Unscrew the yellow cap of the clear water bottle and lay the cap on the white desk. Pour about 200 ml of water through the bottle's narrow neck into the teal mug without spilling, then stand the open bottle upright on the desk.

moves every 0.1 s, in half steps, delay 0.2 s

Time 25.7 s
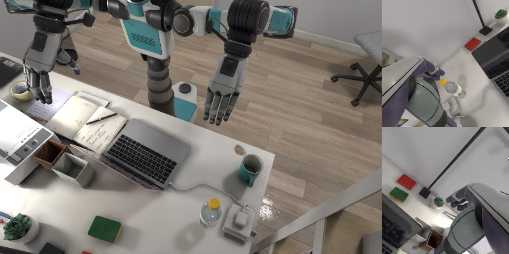C556 R419619361500600501460501408093t515490622i521603619m504605623r487605619l472601598e373604437 L520628351499600501541500591093t515510622i521397619m504395623r487394619l472398598e576619433

hold
R501492502e501488504 L501492502
R501476504e502466512 L501476504e500474506
R501458504e505448515 L501460504e501454510
R501452504e507442515 L501454502e499444511
R500458500e504446513 L500456500e499444509
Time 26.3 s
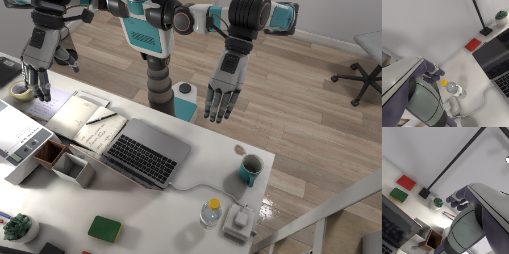C556 R419615362500600501460501408093t515490622i521603619m504605623r487605619l472601598e373600438 L520624351499600501541500591093t515510622i521397619m504395623r487394619l472398598e576616434

R499470498e501456510 L499468498e502456506
R497486499 L497484499
R497498499 L497498499
hold
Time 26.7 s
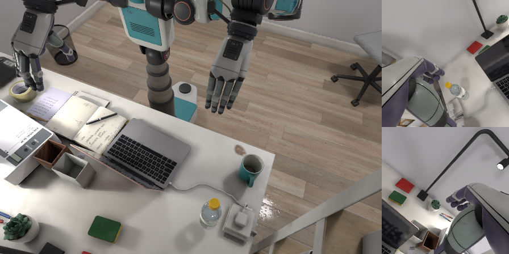C556 R419607362500600501460501408093t515490622i521603619m504605623r487605619l472601598e375588441 L520615351499600501541500591093t515510622i521397619m504395623r487394619l472398598e576604435

hold
L501496504
Lt500499500i500501500m500501500r500501500
L503508497497494505500t500498500r500503500l500502501
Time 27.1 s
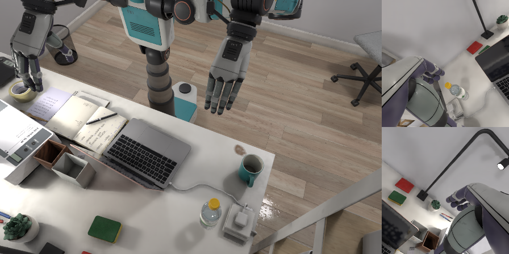C556 R419607361500600501460501408093t515490622i521603619m504605623r487605619l472601598e375588441 L520616351499600501541500591093t515510622i521397619m504395623r487394619l472398598e575603435

L507520489496488512500t500485502i500507502m500504501
L510524486495484516500t500498500i500501500m500502500l500501501
L510526486494484515500t500491501i500503501m500503500
L506528487494484515500t500506499i500496499m500499500l500498499e479642437
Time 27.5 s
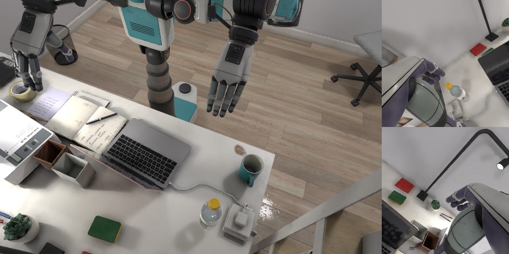C556 R419607361500600501460501408093t515490622i521603619m504605623r487605619l472601598e375588441 L521619350493600498535504593089t515503623i521400620m504397623r488397619l472400599e577609434

L506530485493482517500t500502500i500500501m500499500l500501500
L512542479493476523500t500504499m500501500r500502500l500502501
L517552475493470528500t500503499i500501500m500500499r500500501l500501501
L518556473491466529500r500499500l500501501
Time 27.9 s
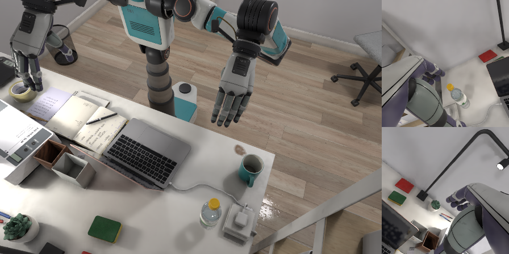C556 R419607361500600501460501408093t515490622i521603619m504605623r487605619l472601598e375588441 L522624346482598492523512597091t515504623i521398620m504397623r487397619l472399599e573637424

L518558473489466529500m500499500r500499500l500499500
L516558473489466531500
L514558474489466531500
L515556476489466531500
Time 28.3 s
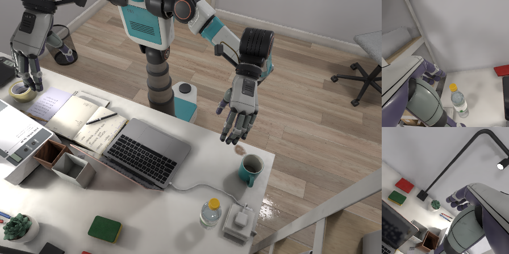C556 R419607361500600501460501408093t515490622i521603619m504605623r487605619l472601598e375588441 L527637339461589477492522597093t515507622i521400620m504397623r487397620l472401600e565662423

L515556476489466531500
L513558475487466530500
L511560475489466531500
L511558475489466531500
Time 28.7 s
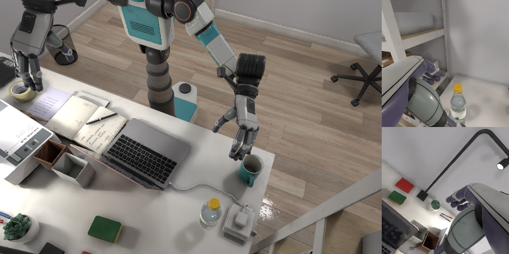C556 R419607361500600501460501408093t515490622i521603619m504605623r487605619l472601598e375588441 L530650333449575458461523589093t515507622i521400620m504398623r487397620l471400600e555681429

L512558473489466531500
L512560473489466531500
L511560471488466532500
L509562471487468530500
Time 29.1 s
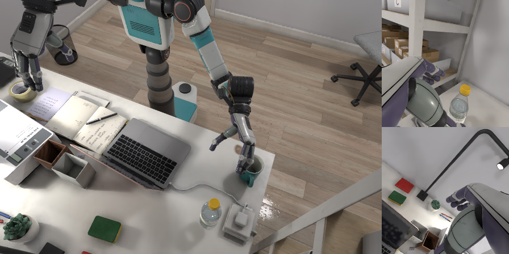C556 R419607361500600501460501408093t515490622i521603619m504605623r487605619l472601598e375588441 L533663328446558439435517574093t515507622i521400620m504398623r487397620l471400600e541696435

L506566473489468529500
L500576475491474524500
L496584476494482515500e439526512
L496572482498490507500e477516514
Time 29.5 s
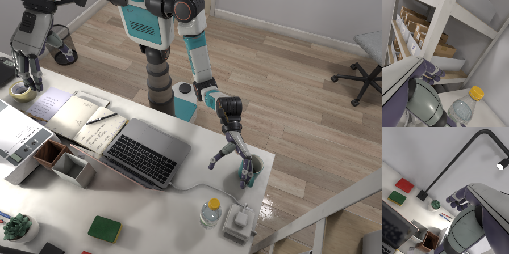C556 R419607361500600501460501408093t515490622i521603619m504605623r487605619l472601598e375588441 L535678321451540422417505555093t515507622i521400620m504398623r487397620l471400600e521705439

L496550489e508506516
R501496502 L497524497
L498508501
L500500500
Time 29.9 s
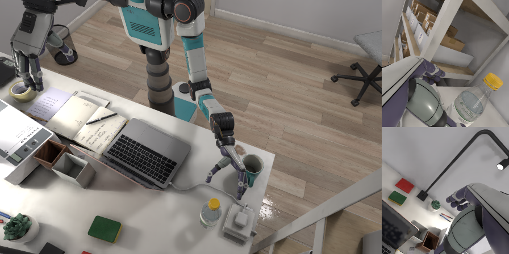C556 R419607361500600501460501408093t515490622i521603619m504605623r487605619l472601598e375588441 L534692318454537419413501550093t515507622i521400620m504398623r487397620l471400600e515709442

hold
hold
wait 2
L501496502
hold
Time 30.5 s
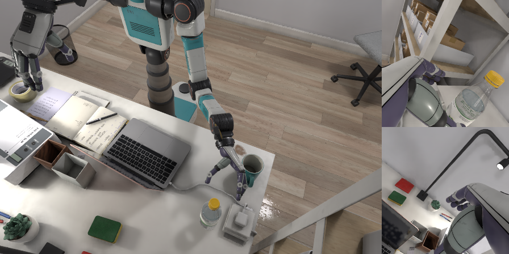C556 R419607361500600501460501408093t515490622i521603619m504605623r487605619l472601598e375588441 L534693318454537419413501550093t515507622i521400620m504398623r487397620l471400600e515709443

hold
hold
L494508489
L487516479
L476526468
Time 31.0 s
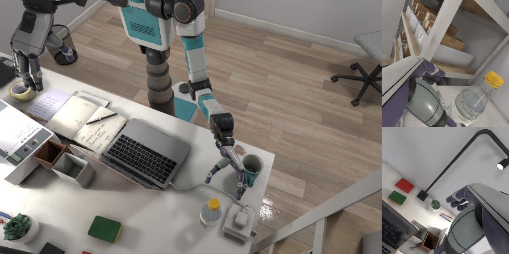C556 R419607361500600501460501408093t515490622i521603619m504605623r487605619l472601598e375588441 L534692318454537419413501550093t515507622i521400620m504398623r487397620l471400600e515709442

L471532459
L471528453
L474522454e485488467
L477516457e499488471
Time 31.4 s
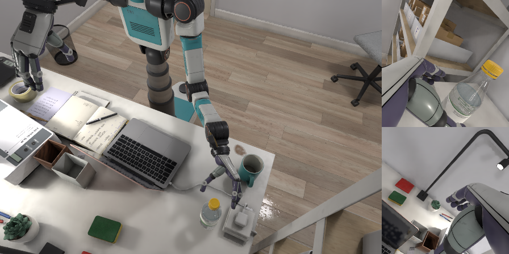C556 R419607361500600501460501408093t515490622i521603619m504605623r487605619l472601598e375588441 L529698311454537419413501550093t515507622i521400620m504398623r487397620l471400600e511708438

L481510462e506488473
L485504474
L488502483
L493500492
